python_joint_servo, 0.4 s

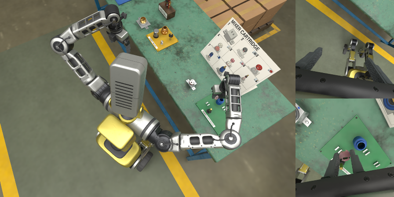R joints 122 53 -113 88 -72 94 -8, 473 -312 93, 0 0 -100, 64 -77 0, 27. L joints -3 133 42 101 -38 109 -142, 295 275 288, 0 0 -100, 0 -100 0, 110. Torso joints 234. Base. Camera -89 -230 1048, 28 23 -93, 62 -78 -1
right.servo_j([2.122, 0.920, -1.964, 1.531, -1.250, 1.643, -0.132])
right.gripper.move(0.027)
left.servo_j([-0.059, 2.317, 0.741, 1.759, -0.659, 1.894, -2.474])
left.gripper.move(0.110)
torso.move(0.234)
base.move(0.000, 0.000, 0.000)

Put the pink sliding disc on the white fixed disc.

right.servo_j([2.103, 0.813, -1.958, 1.537, -1.214, 1.602, 0.258])
right.gripper.move(0.021)
